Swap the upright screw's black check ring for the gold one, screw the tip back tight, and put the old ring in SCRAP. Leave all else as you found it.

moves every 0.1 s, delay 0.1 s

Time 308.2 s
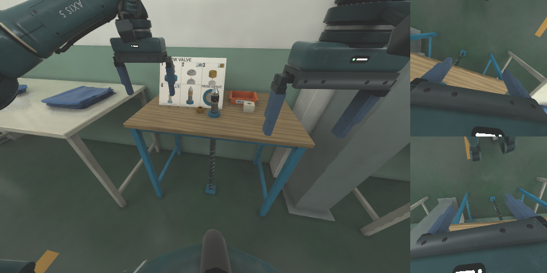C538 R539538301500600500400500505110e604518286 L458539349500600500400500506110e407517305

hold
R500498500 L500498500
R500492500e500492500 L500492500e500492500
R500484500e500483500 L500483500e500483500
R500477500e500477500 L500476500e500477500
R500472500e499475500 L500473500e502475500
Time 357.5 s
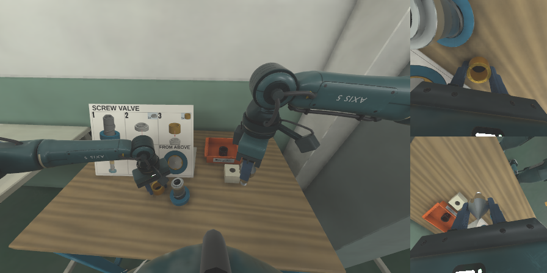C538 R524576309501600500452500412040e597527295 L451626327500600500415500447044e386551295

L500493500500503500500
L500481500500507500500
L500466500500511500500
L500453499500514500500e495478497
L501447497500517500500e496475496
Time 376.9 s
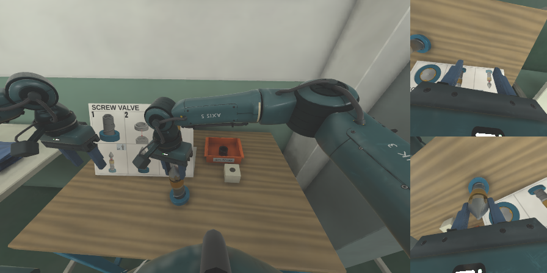C538 R473594321500600500409500541040e546530309 L413581319500600500401500514066e365539263

R498500499500558500500
R497500499500558500500
R497500499500558500500
R497500500500557500500
R497500500500557500500
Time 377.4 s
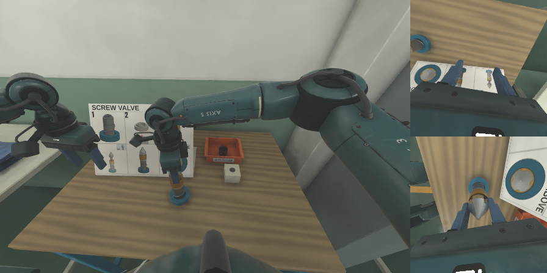C538 R473595320500600500490500600040e546526308 L413581319500600500401500514066e365539263

R497500501500558500500e496487496
R497500501501558500500
R497500501501558500500
R498500501501558500500
R498500502501558500500
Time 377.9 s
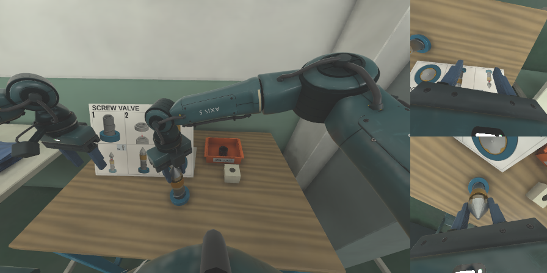C538 R473595320500600500581500559040e544521307 L413581320500600500401500514066e365539263

R498500502501557500500
R499500502501558500500
R499500502501558500500
R499500502501558500500e491484491
R500500502500558499500
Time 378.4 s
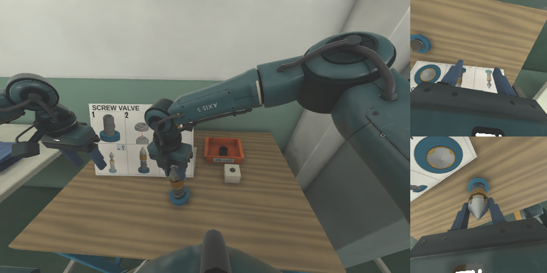C538 R473595320500600500592500460040e542515304 L413581319500600500401500514066e365539263

R500500501500554499500
R500500501500534499500
R500500501500513499500
hold
hold
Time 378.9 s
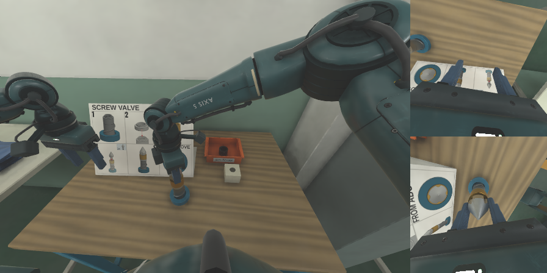C538 R473595320500600500542500409040e539509301 L413581319500600500401500514066e365539263

R500500501500497499514
R500500501500491499510
R500500501500474500500
R500500500500458500500
R501500499500449500500
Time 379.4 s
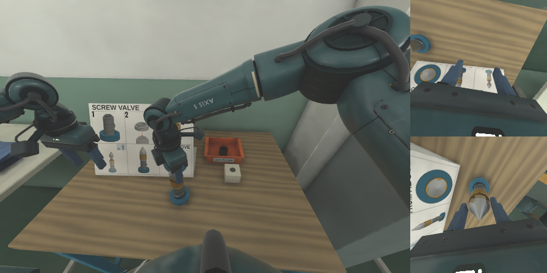C538 R473595320500600500563500423050e540510302 L413581319500600500401500514066e365539263

R500500499500447500500
R500500500500446500500
R500500500500447500500
R500500500500447500500
R500500500500447500500
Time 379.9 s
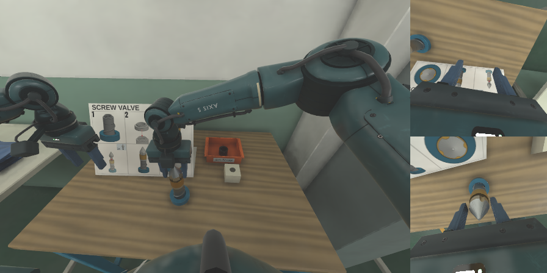C538 R473595320500600500600500507050e543517305 L413581319500600500401500514066e365539263

R500500500501447500500
R500500500500447500500
R501500500500447500500
R500500500500447500500e503506502
R500501500500446500500
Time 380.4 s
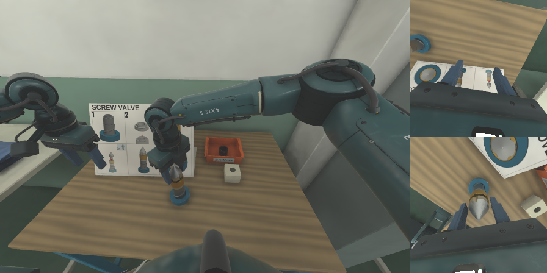C538 R473595320500600500551500586050e545523307 L413581319500600500401500514066e365539263

R499500499500446500500
R500500500500447500500
R500500500500447500500
R500500500500447500500
R500500500500447500500
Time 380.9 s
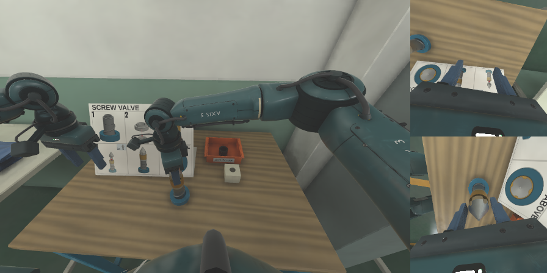C538 R473595320500600500458500591050e546527309 L413581319500600500401500514066e365539263

R500500500500447500500
R500501500500447500500
R500500500500447500500
R500500500500447500500e499504501
R501500500500446500500
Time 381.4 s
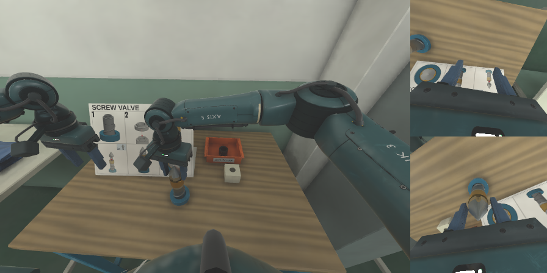C538 R473595320500600500401500517050e547531309 L413581319500600500401500514066e365539263

R500501500500446500500
R500501500500447500500
R499500500500451500500
R500500500500468500500
hold
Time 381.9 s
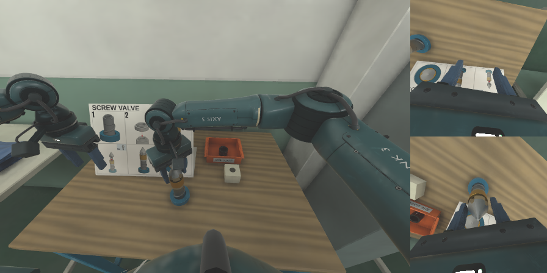C538 R473595320500600500427500432050e547534310 L413581319500600500401500514066e365539263

hold
hold
R500499500500503500479
R500499501500509500500
R500499500500527500500
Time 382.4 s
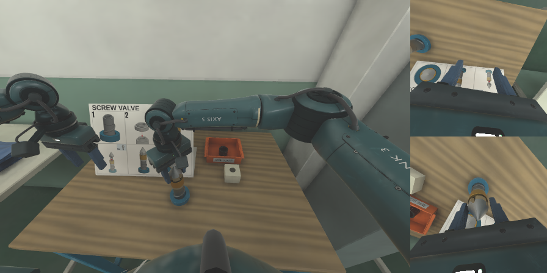C538 R473595320500600500428500431042e547534310 L413581319500600500401500514066e365539263

R499500500500546500500
R499500500500556500500e498490498
R499500500500558500500
R499500500500558500500
R499500500500558500500
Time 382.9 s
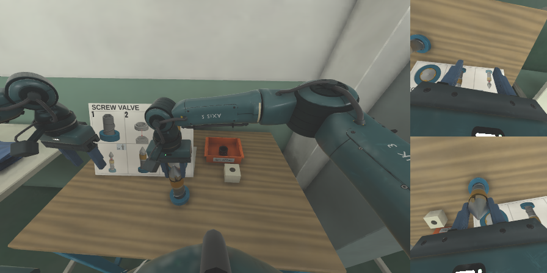C538 R473595320500600500401500510039e547531309 L413581319500600500401500514066e365539263

R499500499500557500500
R499500499500557500500
R499500500500558500500
R499500500500558500500
R499500500500558500500
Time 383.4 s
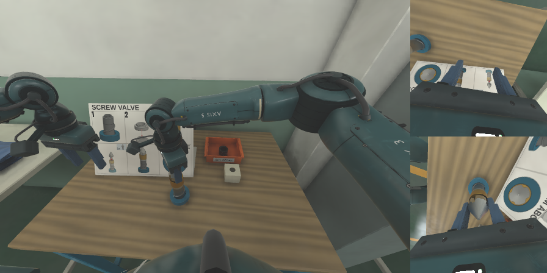C538 R473595320500600500459500591039e546528309 L413581319500600500401500514066e365539263

R498500500500558500500
R498500500500558500500
R499500500500558500500e496489497
R499499501500557500500
R499499501500557500500
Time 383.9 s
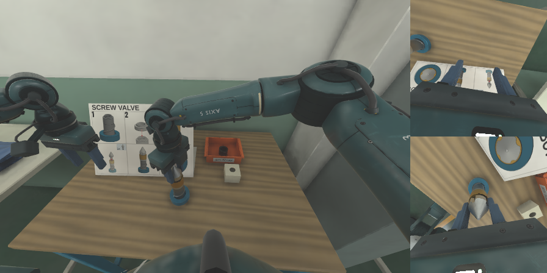C538 R473595320500600500558500581039e545524308 L413581319500600500401500514066e365539263

R499499501500558500500
R499499501500558500500e495487495
R499499501500558500500
R499499501500558500500
R499499501501558500500
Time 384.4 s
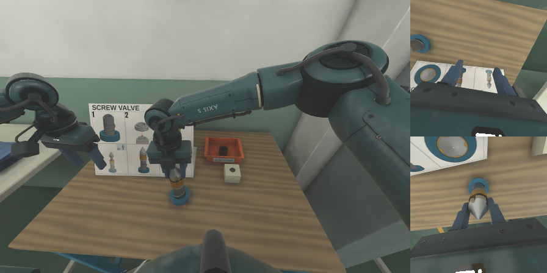C538 R473595320500600500600500490039e543518305 L413581319500600500401500514066e365539263

R499499501501557500500
R499499501500557500500
R499500501500554500500
R500500501500535500500
hold
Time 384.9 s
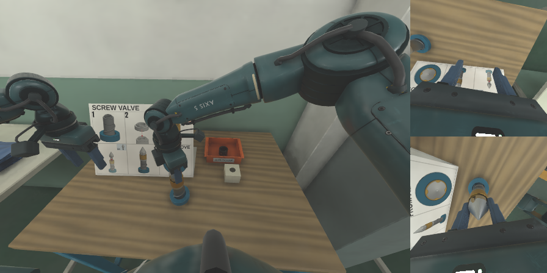C538 R473595320500600500547500412039e540512302 L413581319500600500401500514066e365539263

R500500501500502500500
hold
R500500501500500500514
R500500501500500500511
R500500500
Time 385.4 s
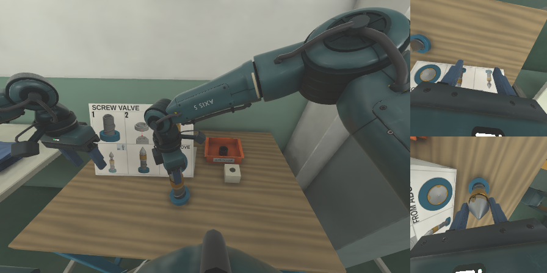C538 R473595320500600500542500409049e540511302 L413581319500600500401500514066e365539263

hold
R500500499500496500500
R500500500500477500500
R500500500500457500500
R500500500500446500500
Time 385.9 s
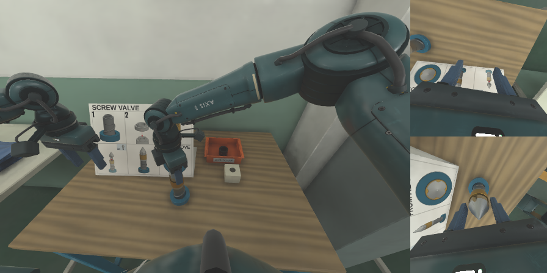C538 R473595320500600500561500421050e540512302 L413581319500600500401500514066e365539263

R500500500500444500500
R500500500500443500500
R500500500500444500500e505509504
R500500500500444500500
R500500500500443500500
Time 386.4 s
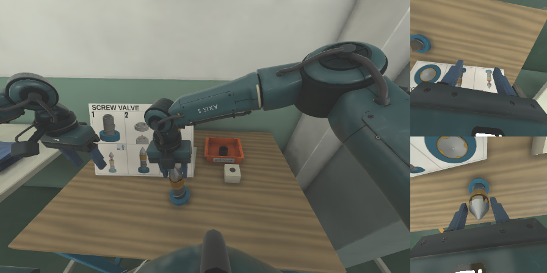C538 R473595320500600500600500510050e543518305 L413581319500600500401500514066e365539263

R500500500500443500500
R500500500500444500500
R500501500500444500500
R500500500500444500500
R500500500500443501500
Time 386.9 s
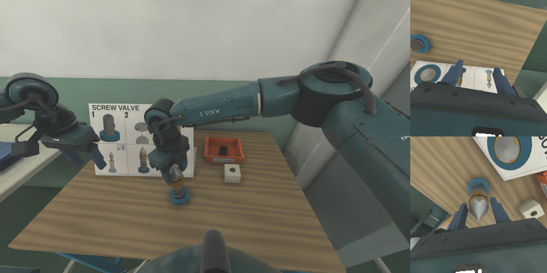C538 R473595321500600500543500590050e545524308 L413581319500600500401500514066e365539263

R500500500500443500500
R499500500500444500500e500505501
R499500500500444500500
R500500500500444500500
R501501500500443500500
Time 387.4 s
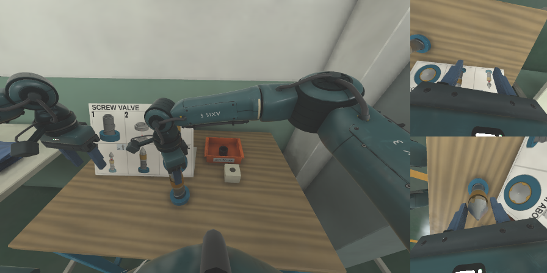C538 R473595321500600500446500584050e546528309 L413581319500600500401500514066e365539263

R500500500500443500500
R500500500500444500500
R500500501500444500500
R501500500500444500500
R500500500500444500500
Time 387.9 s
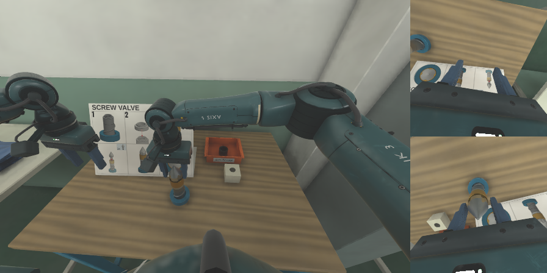C538 R473595321500600500400500497050e547532310 L413581319500600500401500514066e365539263

R500500500500443500500
R500500500500443499500
R500500499500447500500
R499501499500466500500
hold
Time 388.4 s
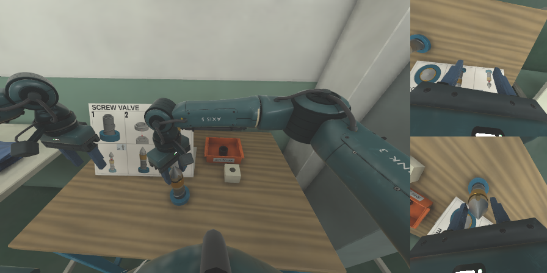C538 R473595320500600500446500416050e547535310 L413581319500600500401500514066e365539263

R500500500
hold
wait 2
R501500500500503500479
R501500500500509500500e500496500
R500500500500527500500
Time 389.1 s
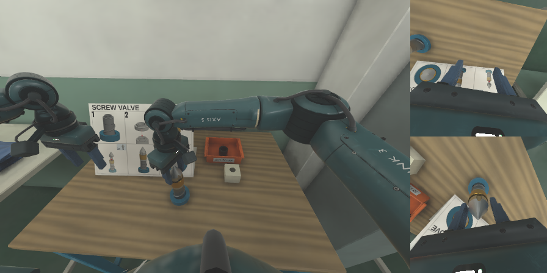C538 R473595320500600500448500414044e547535310 L413581319500600500401500514066e365539263

R500500500500546500500
R500500500500556500500
R500500500500557500500
R500500500500558500500
R500500500500558500500e499490498
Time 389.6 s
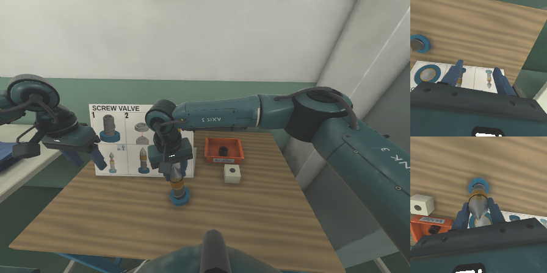C538 R473596320500600499403500475039e547534310 L413582319500600500401500514066e365539263

R500500500500558500500
R500500500500558500500
R499500500500557500500
R499500500500557500500
R499500500500558500500
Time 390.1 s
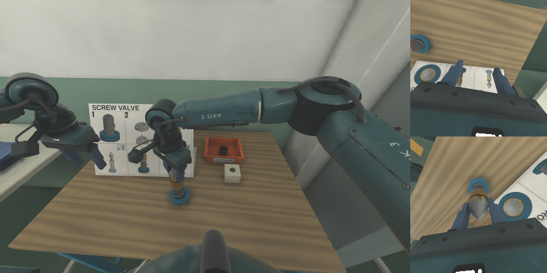C538 R473595320500600500429500571039e547529309 L413581319500600500401500514066e365539263

R499500500500558500500
R499500501500558500500
R499500501500558500500
R499500501500558500500
R499500501500558500500e496488496
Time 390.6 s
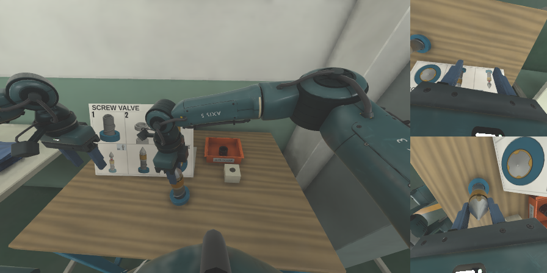C538 R473595320500600500526500596039e546526308 L413581320500600500401500514066e365539263

R499500501500557500500
R499500501500557500500
R499500501500558500500
R499500501500558500500
R499500501500558500500
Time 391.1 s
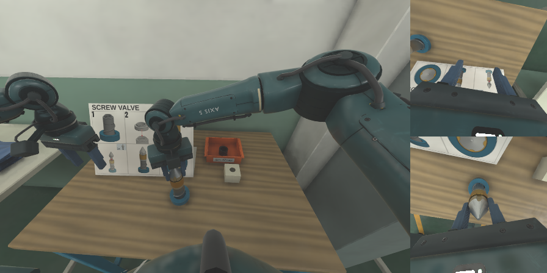C538 R473595320500600500597500526039e544520306 L413581319500600500401500514066e365539263

R499499501500558500500
R499500501500558500500
R499500501500558500500e492485493
R499500501500558500500
R500500500500554500500
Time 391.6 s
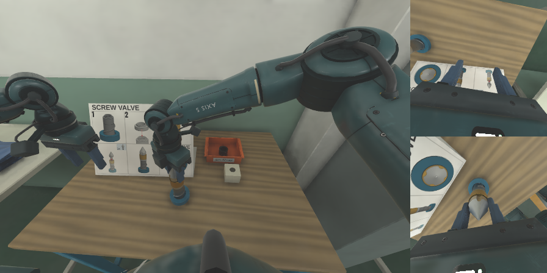C538 R473596320500600500571500429039e541514303 L413581320500600500401500514066e365539263

R500499500500534500500
R500499500500514500500
hold
hold
hold
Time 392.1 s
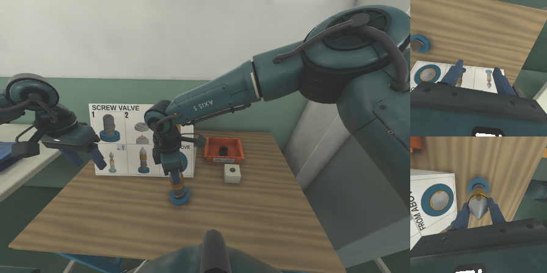C538 R473596320500600500529500404039e539510301 L413581319500600500401500514066e365539263

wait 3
R500498500
hold
hold
R500498500500502500514
R500498500500502500511
hold
hold
R500501500500492500500
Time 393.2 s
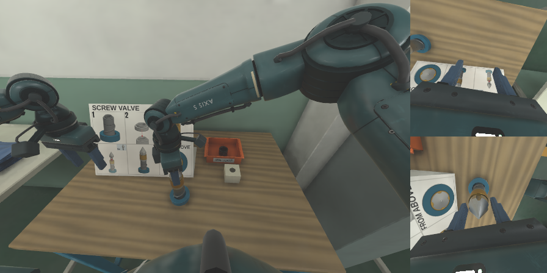C538 R473595320500600500527500404050e539510301 L413581319500600500401500514066e365539263

R500501500500477500500
R500500500500474500500
R500500500500485500500
hold
hold
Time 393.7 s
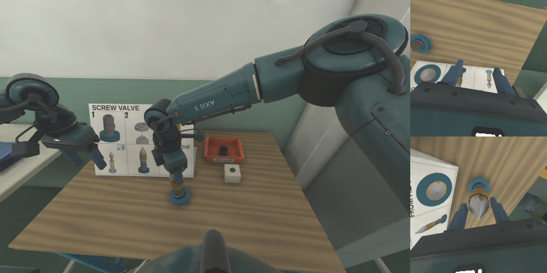C538 R473595320500600500552500415050e540512302 L413581319500600500401500514066e365539263

hold
hold
hold
R500501500
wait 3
R500500500500503500479
R500500500500509500500
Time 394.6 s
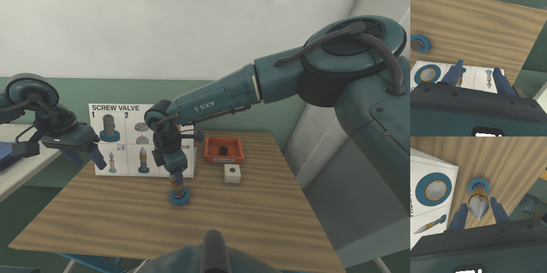C538 R473596320500600500552500415050e540512303 L413581319500600500401500514066e365539263

R500500500500527500500
R500500500500542500500
R500500500500533500500
R500500500500515500500
hold
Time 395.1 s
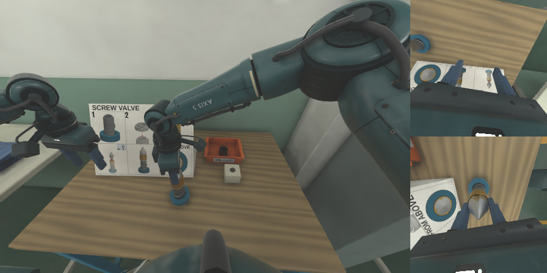C538 R473596320500600500511500401040e538509301 L413581319500600500401500514066e365539263

hold
R500500500500503500514
R500500500500503500510
hold
hold
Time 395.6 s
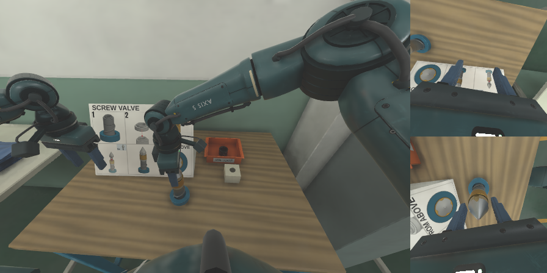C538 R473596320500600500508500400050e538509301 L413581319500600500401500514066e365539263

R500500500500498500500
R500500500500487500500
R500499500500476500500
R500499500500470500500
R500500499500471500500
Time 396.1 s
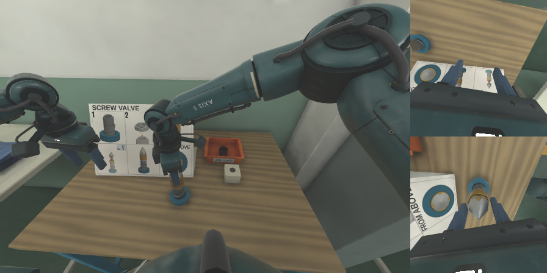C538 R473596320500600500531500405050e539510301 L413581319500600500401500514066e365539263

R500500500500481500500
hold
hold
hold
R500500499500503500479
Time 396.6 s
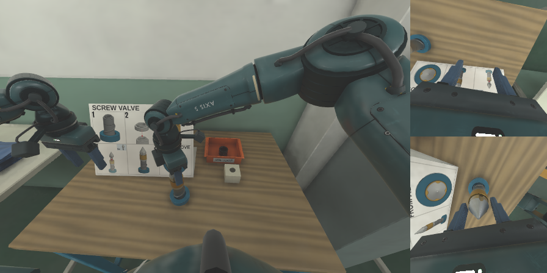C538 R473596320500600500551500414050e540512303 L413581319500600500401500514066e365539263

R500500499500509500500
R500500500500527500500
R501500499500543500500
R501500499500534500500
hold
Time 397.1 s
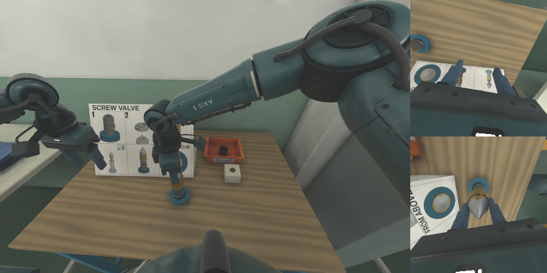C538 R473596320500600501513501401040e539510301 L413581319500600500401500514066e365539263

hold
hold
R500500499499502500515
R500500499499502500510
R500500500500502500500
R500500500
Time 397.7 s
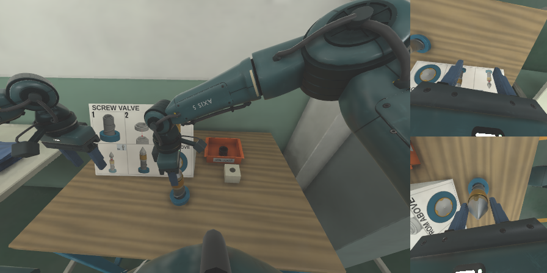C538 R473596320500600500508500400050e538509301 L413581319500600500401500514066e365539263

R500500500500493500500
R500500500500480500500
R501500500500471500500
R500501500500468500500
R500500501500475500500
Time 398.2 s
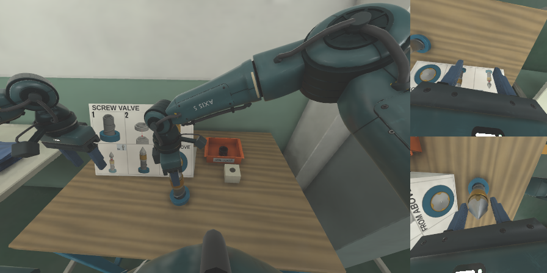C538 R473596320500600500530500405050e539510302 L413581319500600500401500514066e365539263

R500500501500487500500
hold
hold
hold
R500500499500504500479
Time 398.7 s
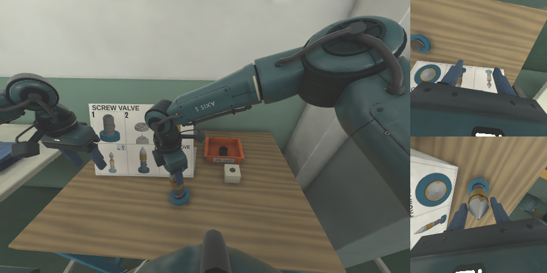C538 R473596320500600500552500415050e540512303 L413581319500600500401500514066e365539263

R500500499500510500500
R500500500500527500500
R501500500500542499500
R501500500500533500500
R500500500500515500500
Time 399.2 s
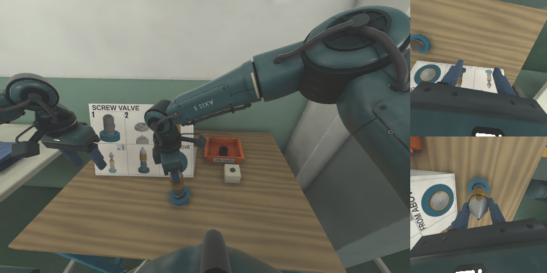C538 R473596320500600500520500402040e539510301 L413581319500600500401500514066e365539263

hold
hold
R500500500500502500514
R500500500500502500510
hold
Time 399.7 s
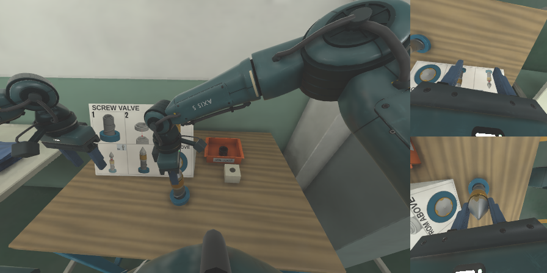C538 R473596320501600500509500400040e538509301 L413581319500600500401500514066e365539263

hold
R500500500500499500500
R500500500500488500500
R500500500500475500500
R500500500500469500500
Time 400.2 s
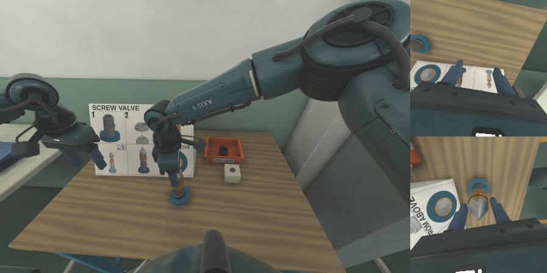C538 R473596320501600500514500401050e538509301 L413581319500600500401500514066e365539263

R500500500500470500500
R500500500500481500500
R500500500500493500500
hold
R500500500500500500500
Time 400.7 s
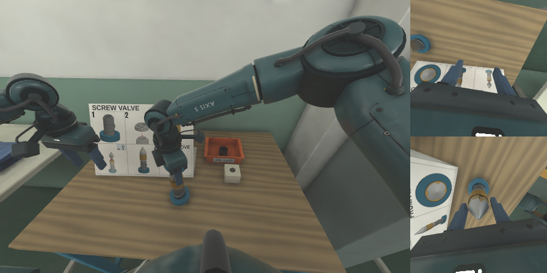C538 R473596320500600500551500414050e540512303 L413581319500600500401500514066e365539263

hold
R500500500500501500479
R500500500500503500500
R500500500500509500500
R500500500500527500500
R500500500500543500500
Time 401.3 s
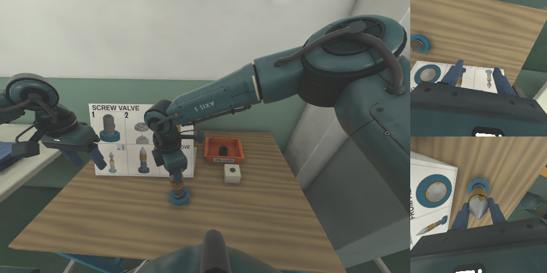C538 R473596320500600500547500412040e540512302 L413581319500600500401500514066e365539263

R500500500500534500500
hold
hold
hold
R500500500500502500514
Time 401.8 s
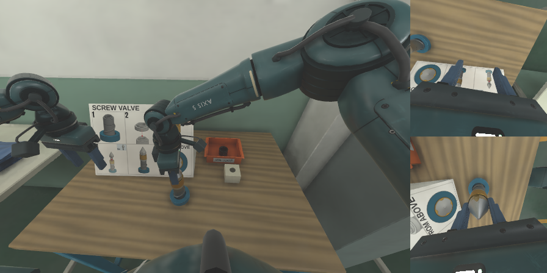C538 R473596320501600500509500400040e538509301 L413581319500600500401500514066e365539263

R500500500500502500510
hold
hold
R500500500500494500500
R500500500500481500500
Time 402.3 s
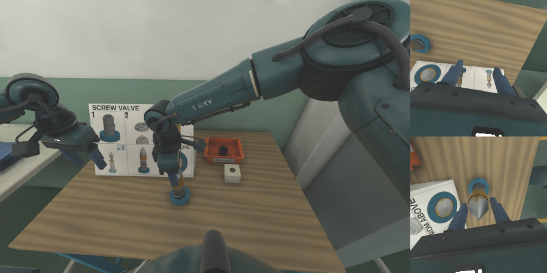C538 R473596320501600500508500400050e538509301 L413581319500600500401500514066e365539263

R500500500500471500500
R500500500500468500500
R500500500500475500500
R500500500500488500500
R500500500500497500500
